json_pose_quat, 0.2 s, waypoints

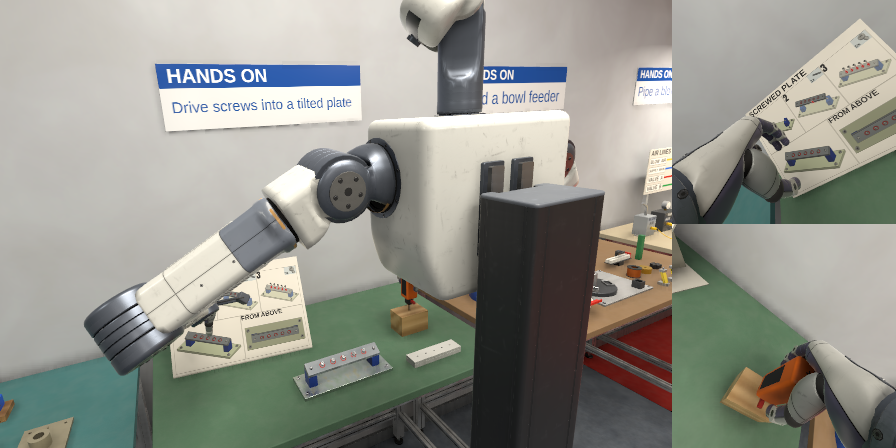R 529 -242 167, 0 0 -100, 100 -2 1, 60, tips 15 10 124, 21 84 125, 4 85 125, -12 85 122, -28 87 110. L 559 397 194, 42 -3 -91, -90 7 -42, 50, tips 15 -14 124, 23 -79 126, 6 -79 125, -10 -40 66, -21 -39 59. Base. Camera -455 463 701, 88 -40 -26, -43 -90 -5
{"right": {"position": [0.529, -0.242, 0.167], "rotation": [0.003, 0.713, 0.701, 0.000], "gripper": 0.060, "thumb": [0.015, 0.010, 0.124], "index": [0.021, 0.084, 0.125], "middle": [0.004, 0.085, 0.125], "ring": [-0.012, 0.085, 0.122], "little": [-0.028, 0.087, 0.110]}, "left": {"position": [0.559, 0.397, 0.194], "rotation": [0.149, -0.663, 0.717, -0.157], "gripper": 0.050, "thumb": [0.015, -0.014, 0.124], "index": [0.023, -0.079, 0.126], "middle": [0.006, -0.079, 0.125], "ring": [-0.010, -0.040, 0.066], "little": [-0.021, -0.039, 0.059]}, "base": [0.000, 0.000, 0.000]}

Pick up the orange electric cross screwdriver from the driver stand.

{"right": {"position": [0.529, -0.242, 0.165], "rotation": [0.002, 0.714, 0.700, 0.001], "gripper": 0.054, "thumb": [0.015, 0.015, 0.124], "index": [0.021, 0.079, 0.125], "middle": [0.004, 0.080, 0.125], "ring": [-0.012, 0.080, 0.122], "little": [-0.028, 0.083, 0.110]}, "left": {"position": [0.559, 0.396, 0.195], "ring": [-0.010, -0.040, 0.065], "little": [-0.021, -0.038, 0.059]}, "base": [0.000, -0.001, 0.000]}
